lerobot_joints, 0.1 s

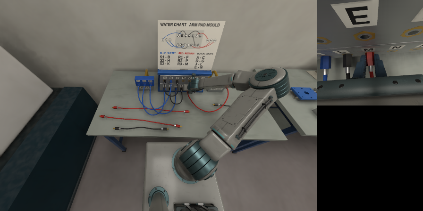R joints 54 59 55 114 61 -32 -97, 639 -101 861, 58 -2 -82, -3 -100 0, 17. Torso joints 539. Base. Head 0 55. Camera -3 150 1539, 57 0 -82, 0 -100 0
{"j1.pos": 54.1, "j2.pos": 59.4, "j3.pos": 55.1, "j4.pos": 114.1, "j5.pos": 60.6, "j6.pos": -31.8, "j7.pos": -96.5, "grip.pos": 15, "t1.pos": 538.6, "forward.pos": 0.0, "left.pos": 0.0, "turn_left.pos": 0.0, "pan.pos": -0.1, "tilt.pos": 55.1}

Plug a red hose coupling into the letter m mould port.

{"j1.pos": 54.2, "j2.pos": 58.9, "j3.pos": 55.1, "j4.pos": 114.6, "j5.pos": 61.4, "j6.pos": -31.7, "j7.pos": -96.8, "grip.pos": 0, "t1.pos": 538.7, "forward.pos": 0.1, "left.pos": 0.0, "turn_left.pos": 0.0, "pan.pos": -0.1, "tilt.pos": 55.0}
